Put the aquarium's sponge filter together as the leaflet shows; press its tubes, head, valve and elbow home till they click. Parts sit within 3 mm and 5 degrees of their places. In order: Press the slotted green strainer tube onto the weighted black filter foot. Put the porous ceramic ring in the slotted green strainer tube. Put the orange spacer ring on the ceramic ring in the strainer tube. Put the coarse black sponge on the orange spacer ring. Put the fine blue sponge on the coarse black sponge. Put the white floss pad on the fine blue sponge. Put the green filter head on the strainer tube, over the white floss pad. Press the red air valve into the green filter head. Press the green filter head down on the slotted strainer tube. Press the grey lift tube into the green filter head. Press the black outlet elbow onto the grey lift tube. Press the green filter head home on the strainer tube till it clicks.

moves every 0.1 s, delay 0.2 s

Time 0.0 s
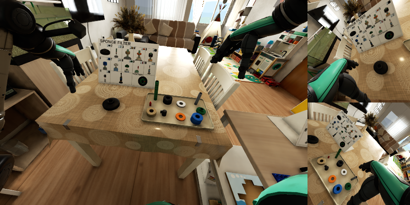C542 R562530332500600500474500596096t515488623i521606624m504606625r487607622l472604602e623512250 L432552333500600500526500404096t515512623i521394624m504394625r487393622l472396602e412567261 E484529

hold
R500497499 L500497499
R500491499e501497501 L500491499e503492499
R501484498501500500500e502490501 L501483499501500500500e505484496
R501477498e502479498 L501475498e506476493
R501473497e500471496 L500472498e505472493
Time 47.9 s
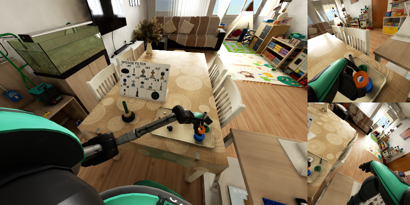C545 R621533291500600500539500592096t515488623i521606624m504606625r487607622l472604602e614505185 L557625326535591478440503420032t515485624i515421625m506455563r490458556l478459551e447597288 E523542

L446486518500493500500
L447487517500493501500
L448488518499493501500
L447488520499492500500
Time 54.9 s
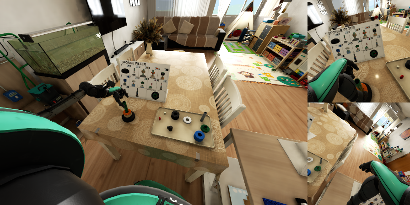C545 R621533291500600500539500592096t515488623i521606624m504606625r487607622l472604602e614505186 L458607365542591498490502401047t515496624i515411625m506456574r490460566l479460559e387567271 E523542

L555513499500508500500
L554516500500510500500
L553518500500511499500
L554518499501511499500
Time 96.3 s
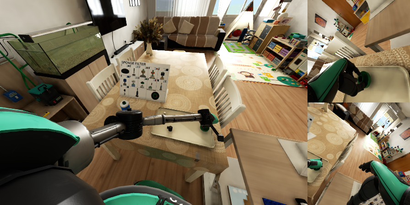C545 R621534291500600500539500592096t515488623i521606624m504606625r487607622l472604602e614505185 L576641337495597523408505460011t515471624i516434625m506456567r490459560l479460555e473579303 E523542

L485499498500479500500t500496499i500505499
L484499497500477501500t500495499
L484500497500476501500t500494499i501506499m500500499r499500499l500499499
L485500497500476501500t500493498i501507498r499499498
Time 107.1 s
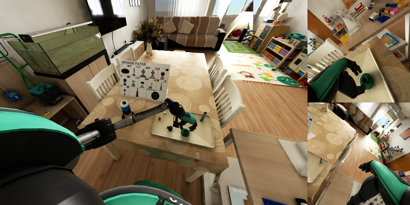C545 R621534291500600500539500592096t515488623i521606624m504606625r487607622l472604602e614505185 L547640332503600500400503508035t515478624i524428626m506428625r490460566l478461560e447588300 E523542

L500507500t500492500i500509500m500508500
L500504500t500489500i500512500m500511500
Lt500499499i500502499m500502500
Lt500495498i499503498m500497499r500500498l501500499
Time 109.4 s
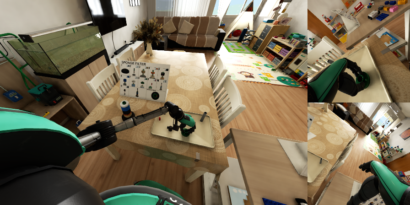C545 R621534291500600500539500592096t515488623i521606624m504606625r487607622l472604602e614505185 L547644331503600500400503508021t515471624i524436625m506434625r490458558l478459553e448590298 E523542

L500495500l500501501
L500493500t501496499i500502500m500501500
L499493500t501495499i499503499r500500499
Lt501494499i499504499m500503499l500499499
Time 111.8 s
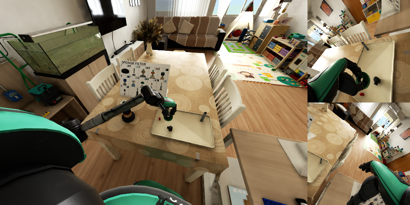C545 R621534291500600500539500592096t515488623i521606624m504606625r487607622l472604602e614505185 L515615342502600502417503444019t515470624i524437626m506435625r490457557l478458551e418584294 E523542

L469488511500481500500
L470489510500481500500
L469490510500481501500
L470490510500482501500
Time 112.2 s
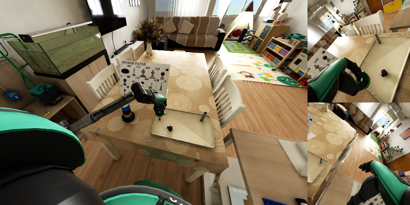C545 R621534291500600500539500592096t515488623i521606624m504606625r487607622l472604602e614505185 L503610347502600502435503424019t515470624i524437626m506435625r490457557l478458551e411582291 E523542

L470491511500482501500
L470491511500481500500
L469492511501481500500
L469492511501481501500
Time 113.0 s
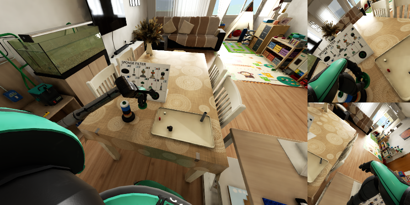C545 R621534291500600500539500592096t515488623i521606624m504606625r487607622l472604602e614505185 L478604356500600503482503402019t515470624i524437626m506435625r490457557l478458551e403578287 E523542

L470494511500481501500
L471494510500481501500
L474495509500482501500
L479496507500482500500
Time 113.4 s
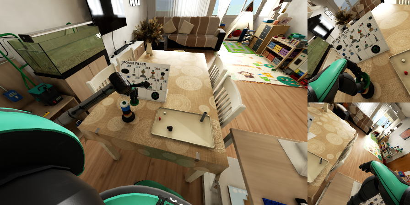C545 R621534291500600500539500592096t515488623i521606624m504606625r487607622l472604602e614505185 L466601360499600503509503400019t515470624i524437626m506435625r490457557l478458551e401577286 E523542

L482498506500483500500
L480502506500488501500
L477505507500493501500
L479508506
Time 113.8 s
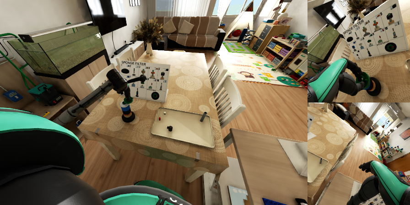C545 R621534291500600500539500592096t515488623i521606624m504606625r487607622l472604602e614505185 L457601363498600503530503405019t515470624i524437626m506435625r490457557l478458551e402577286 E523542

L484509504e490494493
L492507502
hold
hold
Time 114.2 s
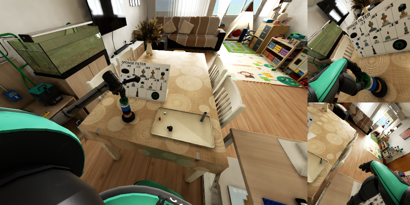C545 R621533291500600500539500592096t515488623i521606624m504606625r487607622l472604602e615505185 L451604365498600502533503406019t515470624i524437626m506435625r490457557l478458551e398575284 E523542

hold
hold
hold
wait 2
L499500500501500499500
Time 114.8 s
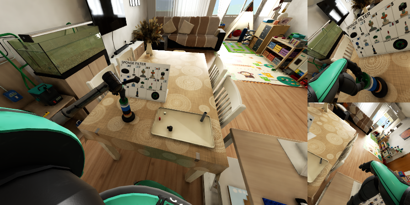C545 R621534291500600500539500592096t515488623i521606624m504606625r487607622l472604602e614505185 L451604365498600503533503406019t515470624i524437626m506435625r490457557l478458551e398575284 E523542

L498500501502500499500
L497501501502499499500
L498502500502499499500
L499504500
L500505500
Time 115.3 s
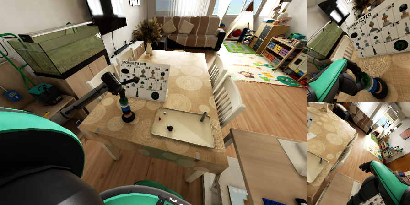C545 R621534291500600500539500592096t515488623i521606624m504606625r487607622l472604602e614505185 L450604365499600505533505406019t515470624i524437626m506435625r490457557l478458551e397575282 E523542

L500506500
L500505500
hold
hold
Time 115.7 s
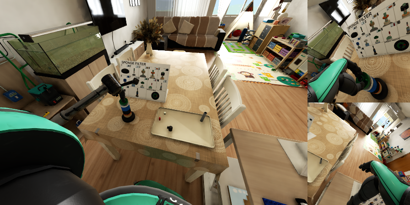C545 R621534291500600500539500592096t515488623i521606624m504606625r487607622l472604602e614505185 L450606365499600506533506406019t515470624i524437626m506435625r490457557l478458551e397576281 E523542

hold
Lt500496499i500502499m500502499
Lt499500500i500501500m500501500
Lt500501500i500499500m500499500
Lt500501500i500498500m500498500
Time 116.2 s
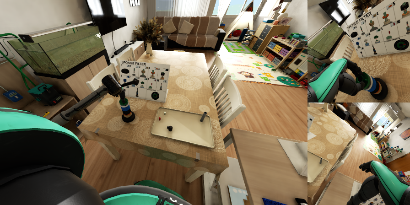C545 R621534291500600500539500592096t515488623i521606624m504606625r487607622l472604602e614505185 L450607365499600506533505406019t515470624i524437625m506435625r490457557l478458551e397576281 E523542

Lt500502500i500497500m500497500
L500500500t500503500i500497500m500497500
Lt500505500i500496500m500497500
Lm500499500
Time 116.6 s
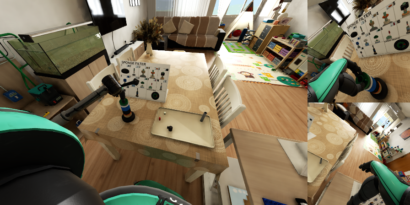C545 R621534291500600500539500592096t515488623i521606624m504606625r487607622l472604602e614505185 L450607365499600505533505406025t515473624i524433626m506432625r490457557l478458551e397576281 E523542

Lt500502500
hold
L499500501498500499500t500499500
L498500502496500497500i500499500r500502503l501502502
L497502502495500497500m500499500r500502504l501502503
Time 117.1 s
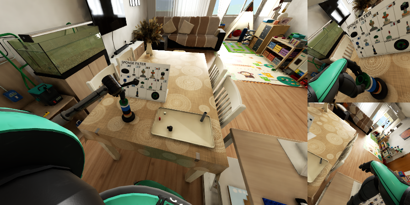C545 R621534291500600500539500592096t515488623i521606624m504606625r487607622l472604602e614505185 L450607365500600505533505406031t515476624i524431626m506431625r490457557l478458551e397576281 E523542

L498505501r500502503l500501503
L499508500r500500502
L500512500l500500501
L500516500m500499501
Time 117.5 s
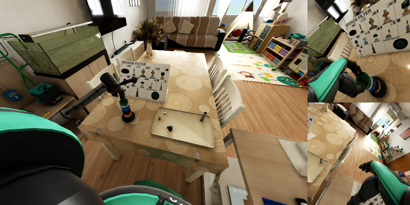C545 R621534291500600500539500592096t515488623i521606624m504606625r487607622l472604602e614505186 L450607366503600501533500406030t515476624i524430625m506431624r490459560l478460554e398576282 E523542

L500519499
L500517499m500498502
hold
L499509499t501499500
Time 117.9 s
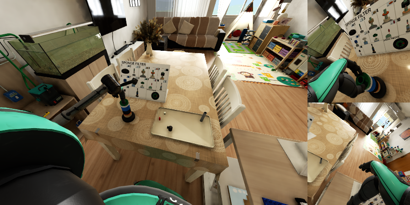C544 R621534291500600500539500592096t515488623i521606624m504606625r487607622l472604602e614505186 L450609367503600502533501406031t515477624i524430625m506432624r490459561l478460555e398577282 E523542

L499494499m501497503
L499486499
L499486500m500499501
Lt500501500m500501499r500500502l501500502
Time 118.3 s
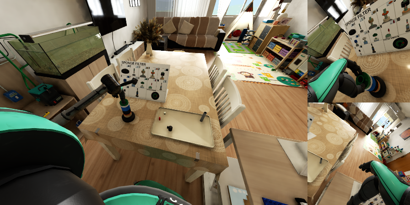C544 R621534291500600500539500592096t515488623i521606624m504606625r487607622l472604602e614505186 L450608366502600500533499406031t515475624i524429626m506430625r490459561l478460555e398577282 E523542

hold
Lt499501500i500501500m500501499r500500502
Lr500500502l500500502
hold
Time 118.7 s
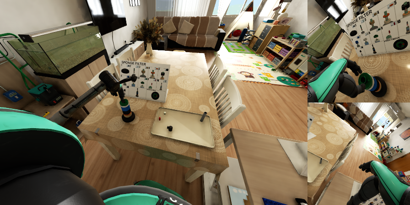C544 R621533291500600500539500592096t515488623i521606624m504606625r487607622l472604602e614505186 L449605365502600500534500406031t516476624i524430626m507430626r490459563l479460557e398576282 E523542

hold
Lr500501501l500501501
hold
L500496500r500501501l501501501
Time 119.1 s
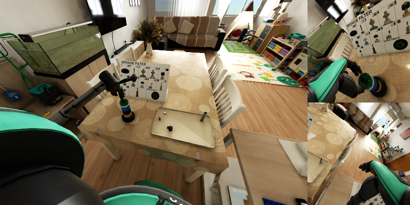C545 R621533291500600500539500592096t515488623i521606624m504606625r487607622l472604602e614505185 L449605365502600500534499406031t515476624i524430626m507430625r490459565l478460559e398576282 E523542

L501493501
hold
L500498500
hold
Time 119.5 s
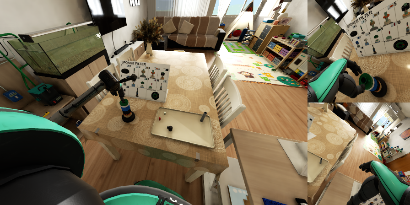C545 R621533291500600500539500592096t515488623i521606624m504606625r487607622l472604602e614505185 L450603366503600501534500406031t515476624i524430626m507430625r490460566l479461560e398576283 E523542

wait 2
Lt500501500i500498500m500501500
Lt500508502i499489502m499509494
Lt500521502i497477502m498522478
Lt500529500i494471499m499522463
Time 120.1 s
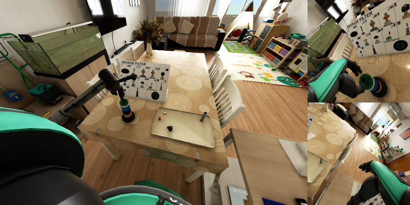C545 R621534291500600500539500592096t515488623i521606624m504606625r487607622l472604602e614505185 L450603366502600500534500406034t515479625i524426626m506433624r490460566l479461560e398576283 E523542

Lt500526497i493477496m502514461
Lm502504474
Lm500501489
Lm500500496
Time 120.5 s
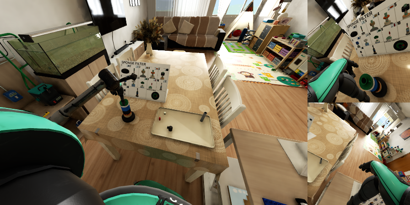C545 R621534291500600500539500592096t515488623i521606624m504606625r487607622l472604602e614505185 L450603366502600500534500406069t515510624i516395624m506456578r490460566l479461560e398576283 E523542

hold
L504500499
L512499498
L525500497
L537502496
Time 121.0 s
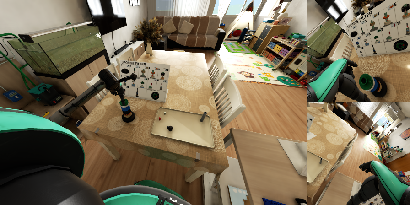C545 R621533291500600500539500592096t515488623i521606624m504606625r487607622l472604602e614505185 L451603365502600500534499406071t515512623i516395624m506456574r490460566l479461560e399576284 E523542

L542506495501503500500t500495501i499505501
L539510495501508499500t500490501i499511501
L532514495501513499500t500487501i499512501e507505502
L527516495501516499500t500487500i500509499e501502499
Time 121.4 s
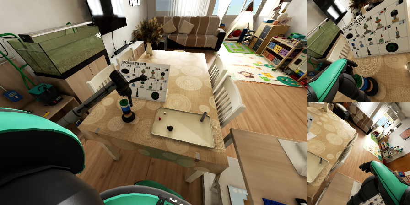C545 R621534291500600500539500592096t515488623i521606624m504606625r487607622l472604602e614505185 L465605364502600501531500405066t515509624i515399625m506456574r490460566l479461560e407581288 E523542

L526519494502518499500t500488500i500510500
L528523494502519498500t500488500i500512500
L529524495502519498500t500487500i500512500
L529523495502519499500t500489500i500511500
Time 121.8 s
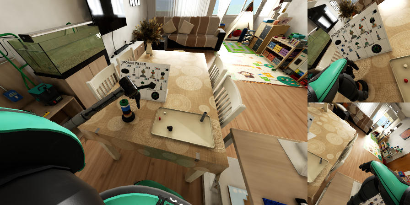C545 R621533291500600500539500592096t515488623i521606624m504606625r487607622l472604602e614505185 L475610362503600502512501401045t515494624i515412625m506456574r490460566l479461560e408582288 E523542

L527522495502519499500t500491500i500511500
L525520496502519499500t500492500i500505500
L524519497502516498500t500498500i500505500
L525519497501513499500t500497500
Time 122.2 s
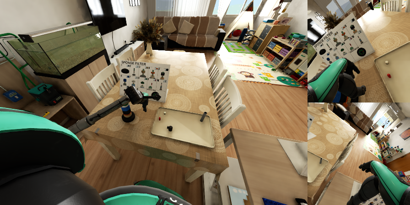C545 R621533291500600500539500592096t515488623i521606624m504606625r487607622l472604602e614505185 L488621360505600503483504402021t515479624i515428626m506456574r490460566l479461560e410584287 E523542

L528521496501509499500t501495499i501508499m500500499l500500499
L531523496t500498500i500501500m500500501l500499500
L529522496m500500501
L523517497
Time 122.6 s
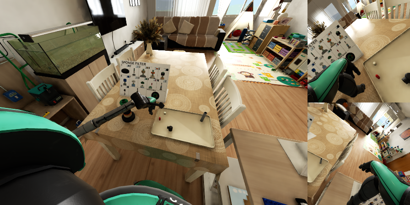C545 R621533291500600500539500592096t515488623i521606624m504606625r487607622l472604602e614505185 L499629358507600504467506406013t515474624i516434625m506456574r490460566l479461559e416588287 E523542

L514510498
L506505499l500501500
hold
hold
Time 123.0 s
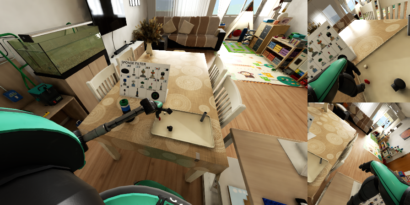C545 R621534291500600500539500592096t515488623i521606624m504606625r487607622l472604602e614505185 L507635357507600504466506406015t515474624i515432626m506456575r490460566l479460560e422591287 E523542

hold
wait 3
L500504500
L500510500
L500518500
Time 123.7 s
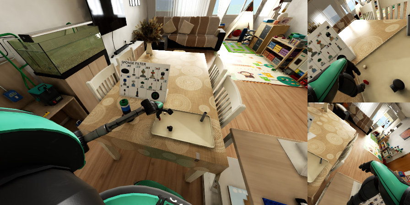C545 R621533291500600500539500592096t515488623i521606624m504606625r487607622l472604602e614505185 L507636357507600504467506406015t515474624i515432626m506456575r490460566l478461560e422592287 E523542

L500521500
L500520500
L500514500t500497500i500504500
L500508500t500495500i500506500
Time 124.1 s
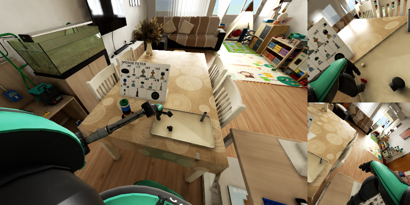C545 R621533291500600500539500592096t515488623i521606624m504606625r487607622l472604602e614505185 L507643357507600504467506406015t515474624i515432626m506456575r490460566l478461560e424593285 E523542

L500503500t500495500i500506500
L500501500t500495500i500506500
Lt500495500i501506500
Lt500495500i501507500
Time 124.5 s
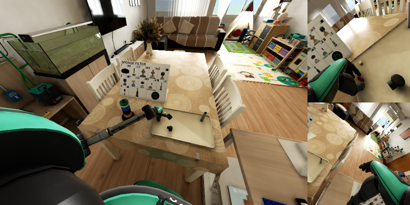C545 R621533291500600500539500592096t515488623i521606624m504606625r487607622l472604602e614505185 L507646357507600504467506406007t515470625i515438626m506456575r490460566l478461560e424593285 E523542

Lt500495500i501507500
Lt500497499i500504498m500500499
Lt501493497i501508496m500500497r500500498l501499498
Lt501490497i501509496r500500497
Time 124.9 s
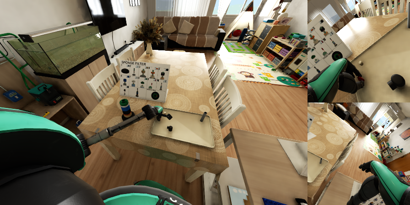C545 R621533291500600500539500592096t515488623i521606624m504606625r487607622l472604602e614505185 L507646357507600504467506406002t515466625i516442627m506456575r490460566l478461560e424593285 E523542

Lm500500497r500500497l501500497
Lt501490497m500500497r500500497l501500497
L500496500i502510497m500500497r500500497
L500490500m500500497r500500497l500500498e497496504
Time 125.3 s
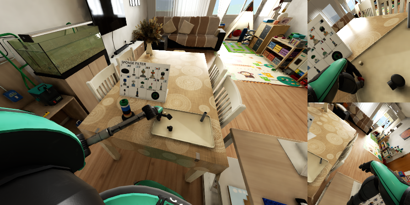C545 R621533291500600500539500592096t515488623i521606624m504606625r487607622l472604602e614505185 L507646357507600504467506406001t515466624i516443626m506456571r490460563l479461557e424593285 E523542

L498478500m500500497r500500497l500500498e494494506
L496466500e491492507
L489459501500499500500m500500497r500499498l500499498e487489507
L478458504500498500500
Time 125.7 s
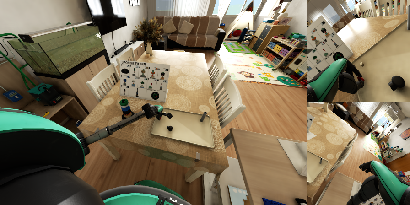C545 R621534291500600500539500592096t515488623i521606624m504606625r487607622l472604602e614505185 L506640357507600504467506406001t515466624i517443626m506456567r490460559l479461554e422592287 E523542

L468460506m500500497r500499498l500499498
L461464507499498500500
L459466506499498500500
L458467506499498500500m500499499r499498499l500499499
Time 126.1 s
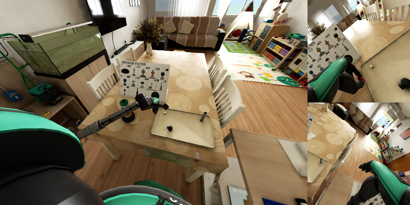C545 R621534291500600500539500592096t515488623i521606624m504606625r487607622l472604602e614505185 L497624359507600505469507405001t515466624i517443626m506456564r490459557l478459552e412585288 E523542

L457468506500498501500
L455469507500498501500
L454472507500497500500
L453475506499497500500
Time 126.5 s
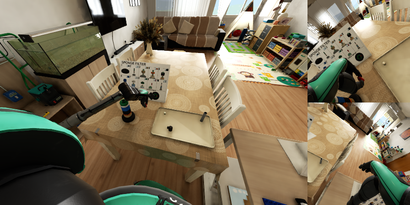C545 R621534291500600500539500592096t515488623i521606624m504606625r487607622l472604602e614505185 L480611361507600505472507404001t515466624i517443626m506455563r490457556l478458551e399573286 E523542

L457481505499498500500
L462488505500498500500
L470498505
L479506503
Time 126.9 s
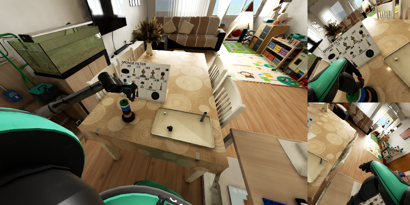C545 R621534291500600500539500592096t515488623i521606624m504606625r487607622l472604602e614505185 L462602364507600504475506403001t515466624i517443626m506455563r490457556l478458551e387560281 E523542

L487508502t502491498
hold
hold
hold
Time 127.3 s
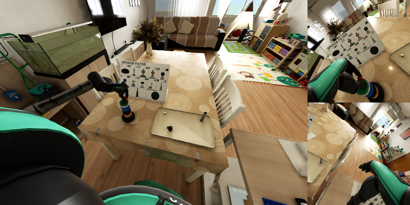C545 R621534291500600500539500592096t515488623i521606624m504606625r487607622l472604602e614505185 L454603365507600505476507403002t515466624i517443626m506455563r490457556l478458551e386560278 E523542

hold
hold
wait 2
L500500499499500501500
L500500498498500502500
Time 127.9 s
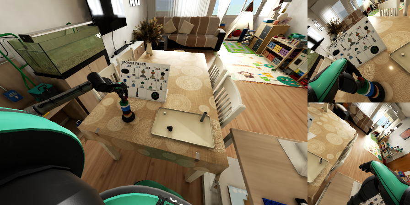C545 R621534291500600500539500592096t515488623i521606624m504606625r487607622l472604602e614505185 L454604365507600505476506403002t515466625i517443626m506455563r490457556l478458551e386560278 E523542

L501500498498500503500
L501501498498500503500
hold
hold
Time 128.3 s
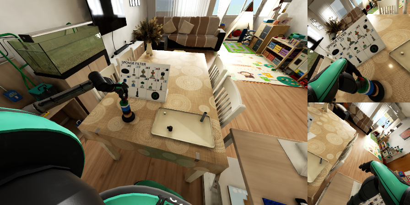C545 R621534291500600500539500592096t515488623i521606624m504606625r487607622l472604602e614505185 L454604364503600502476503403002t515466625i517443626m506455563r490457556l478458551e386558280 E523542

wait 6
L501500500
L501501500
L501503500
L501504500500500499500
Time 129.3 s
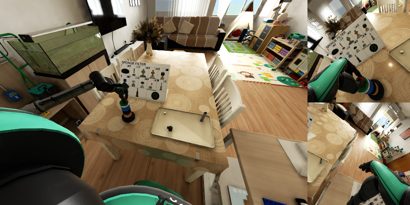C545 R621534291500600500539500592096t515488623i521606624m504606625r487607622l472604602e614505185 L455604364503600502476502403002t515466625i517443626m506455563r490457556l478458551e386558280 E523542

L501504499t503490497i501509497
L500503499
L500500500
hold
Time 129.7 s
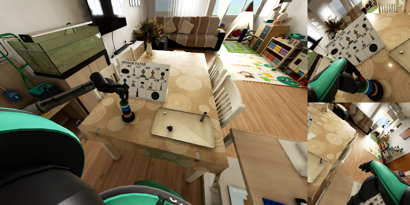C545 R621534291500600500539500592096t515488623i521606624m504606625r487607622l472604602e614505185 L455605364504600502476503403001t516466625i516443626m506455563r490457556l478458551e386559280 E523542

hold
hold
Lt500491497
hold
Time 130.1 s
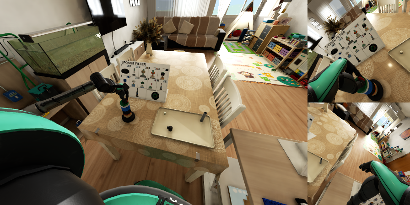C545 R621534291500600500539500592096t515488623i521606624m504606625r487607622l472604602e614505185 L455605364504600502476503403001t517466625i516443626m506455563r490457556l478458551e386559280 E523542

hold
L499499500
hold
hold
